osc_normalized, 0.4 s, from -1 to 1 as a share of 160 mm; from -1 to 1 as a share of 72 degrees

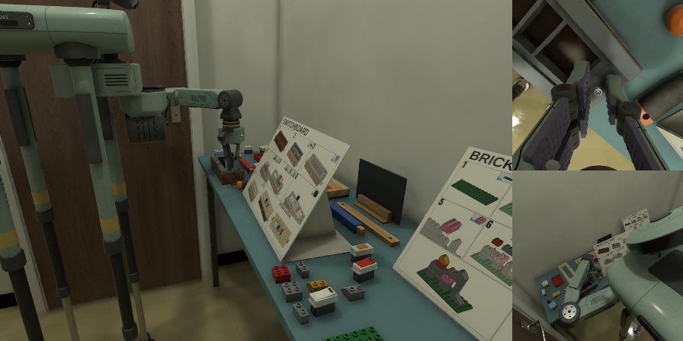R 515 103 828, 0 0 -100, 74 -67 0, 14. Base. Camera 255 -994 1184, 29 90 -32, 95 -31 -1

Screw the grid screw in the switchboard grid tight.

[-0.025, 0.011, -0.003, -0.001, 0.001, 0.588, 0.77, 0.000, 0.000, 0.000]
